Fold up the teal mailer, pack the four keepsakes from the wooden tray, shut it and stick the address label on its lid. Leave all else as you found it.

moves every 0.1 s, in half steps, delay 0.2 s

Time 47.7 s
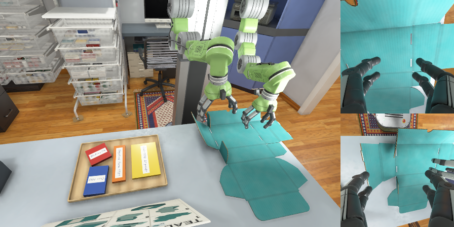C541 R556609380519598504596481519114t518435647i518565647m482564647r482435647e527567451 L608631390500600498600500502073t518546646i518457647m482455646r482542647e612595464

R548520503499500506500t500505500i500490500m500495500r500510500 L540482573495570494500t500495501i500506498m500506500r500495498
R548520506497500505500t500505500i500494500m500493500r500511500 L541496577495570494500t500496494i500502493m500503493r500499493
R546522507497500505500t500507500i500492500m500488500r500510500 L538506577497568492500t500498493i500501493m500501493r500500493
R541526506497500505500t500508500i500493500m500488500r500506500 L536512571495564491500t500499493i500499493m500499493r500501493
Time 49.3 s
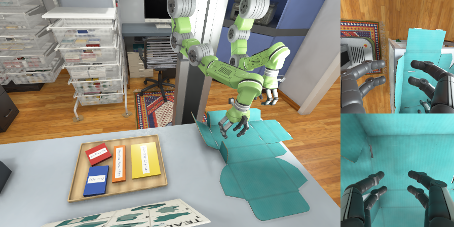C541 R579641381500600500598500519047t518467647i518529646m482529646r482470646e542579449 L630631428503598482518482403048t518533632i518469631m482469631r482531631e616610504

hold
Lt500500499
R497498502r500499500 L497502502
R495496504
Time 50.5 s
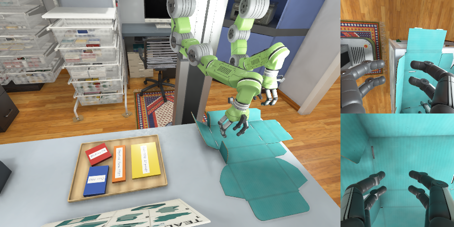C541 R578640381500600500598500519049t518468647i518533646m482532646r482467646e541579450 L629631428504598483518482403047t518532630i518468631m482469631r482532631e616610504

R503558508
R501550504
R498548507
R497550505
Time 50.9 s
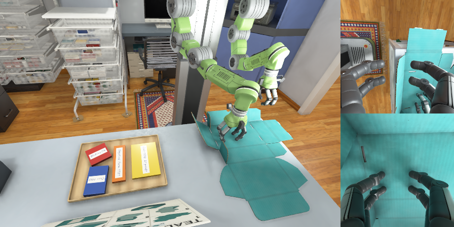C541 R579649382500600499598500519049t518467647i518532646m482532646r482467646e542583450 L629631428504598483518482403047t518532630i518468631m482469631r482532631e616610504

R497546505i500502502m500502501
Rr500501501
Rm500503502
Ri500503503
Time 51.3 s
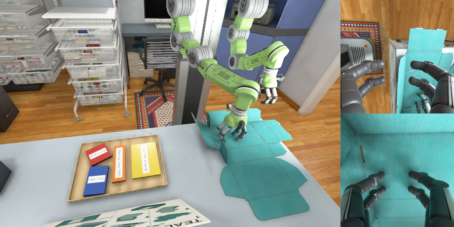C541 R580649382500600498598500519049t518467646i518532645m482531646r482466646e543583449 L629630429504598482518482403047t518532630i518468631m482469631r482532631e616610503

Rt500501501m500504502
Ri500504503r500502501
Rm500505502 L503528490
R495546507i500505503 L506558485501502502500e499518506
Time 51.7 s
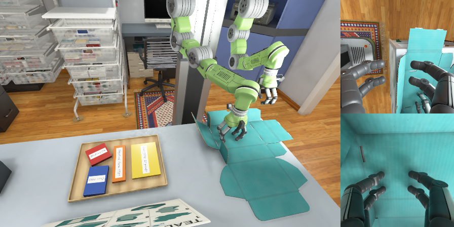C541 R580649382501600499598500519049t519466646i518531646m482531646r482466646e542583450 L629630429504598482518482403047t518532630i518468631m482469631r482532631e616610503

Rm500506502e498514507 L510580480e499522508
R497544505r500502502 L508582478
Ri500506502 L508570468
Rm500507501 L510550449
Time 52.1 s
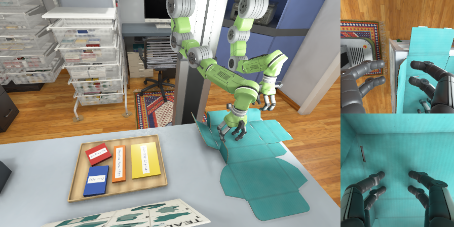C541 R580649382501600499598499519048t519467647i518532646m482531647r482467646e542583450 L630639427503599483517483403047t518532630i518468631m482469631r482532631e616613504

Ri500506502r500502501 L512528437
L512508437
L508494443
Rm500507501 L505486445502500499500
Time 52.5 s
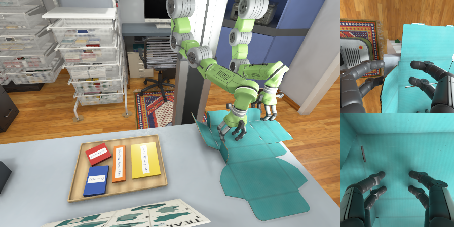C541 R579649382501600499598500519048t519468647i518532646m482532647r482467647e542583450 L632648417503599483517483403047t518532630i518468631m482469631r482532631e617615499

Ri500507503 L496484447506500501500
Rr500501501 L486484447508500501500
L475486449510500503500
Ri500507502 L467488452512500503500
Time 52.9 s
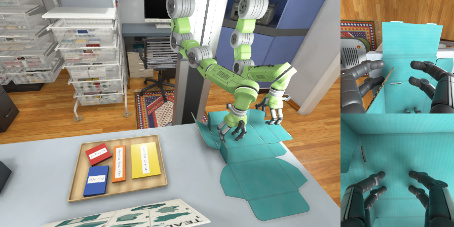C541 R579649382501600499598499519048t519468647i518532646m482533647r482467647e542583450 L632645407503599486517486403047t518532630i518468631m482467631r482532631e619612487

Rt499499500i500508502 L458494459515500503500m500502499
Rm500505500 L451502467518500504500
L450510481519500505500m500502499
L449518497518500504500
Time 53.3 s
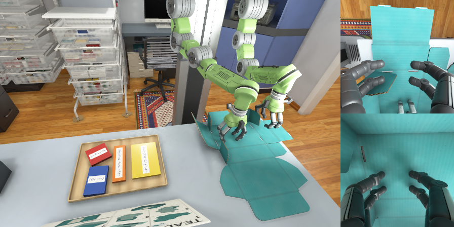C541 R579649382501600499598499519048t518467647i518532646m482534647r482467647e542583450 L625641399501600495517495402047t518532630i518468631m482468631r482532631e618605475

Rm500503500 L452526507515498503500m500501500
Rt500499500i500509502 L457530511511498501500m500501500
Rm500501501r500501501 L469532512507500502500
L481530515506500501500
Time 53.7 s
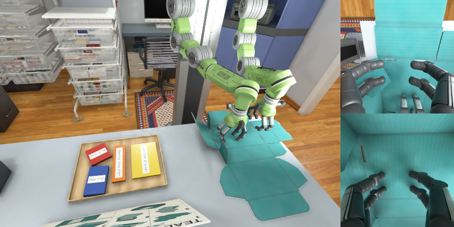C541 R579649382501600499598500519049t518467647i518532646m482536646r482467647e542583450 L614643399499600507518507402047t518532630i518468631m482469630r482532631e615601469

Rm500500501 L501512504498500501500m500499501
Rm500499501 L523488487490500500500
Ri500510503r500501501 L544474478486500498500
Rm500498501 L555476480488500497500m500499500
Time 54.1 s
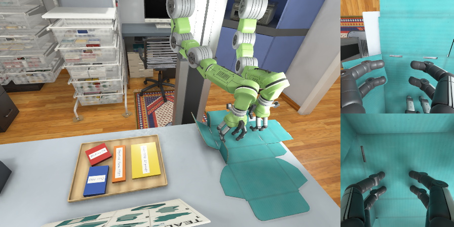C541 R579649382501600499598499519049t518467646i518532646m482536647r482467646e542583450 L611646402499600509518509402047t518532630i518468631m482470630r482532631e614602471

Rt501499501 L556474484493500498500
Rm500497501 L550464486
Ri500511503 L530454497497500500500
Rm500497501 L507448515
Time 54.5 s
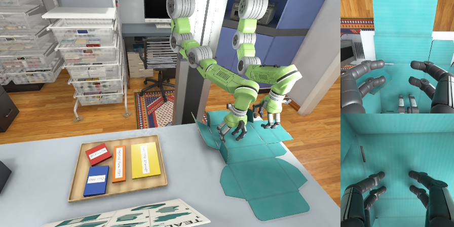C541 R580649382501600499598499519049t518467647i518532646m482535647r482467647e542583450 L622638398500600500518500402047t518532630i518468631m482469631r482532631e617601471

Ri500512502m500496500 L482460545496500498500
R495544507 L462484571493500498500
Ri500513502 L456504583494500499500
L460508575497500500500
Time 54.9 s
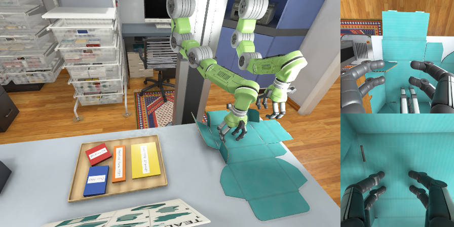C541 R580649382501600499598499520049t519467647i518531647m482535647r482466647e542583450 L623628402500600497518497402047t518532630i518468631m482468631r482532631e618596474

Ri500513502m500495499 L467518564497500500500
L470534556497500500500
Rt500499500i500514502m500494499 L478556540
Rm500499500 L488578514
